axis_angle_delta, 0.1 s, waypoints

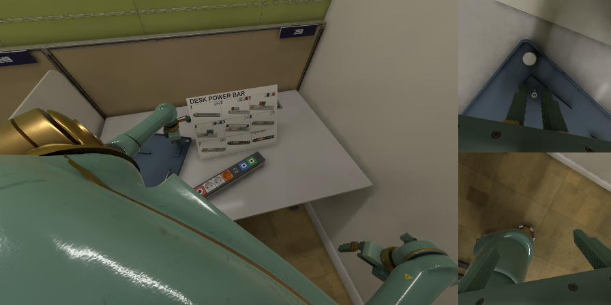R 358 -311 801, 0 0 -100, 0 -100 0, 110. L 339 555 779, -1 0 -100, -54 -84 0, 21. Base. Head 37 56. Camera 103 43 1424, 45 34 -83, 61 -80 0

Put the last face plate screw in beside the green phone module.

right position: 0.0 0.0 0.0; rotation: 0.99 0.12 0.01 0.3
left position: 0.0 0.0 0.0; rotation: -0.29 0.93 0.23 0.4; gripper: 0.0
base: 0.0 0.0 0.0
head: 0.0 -0.6
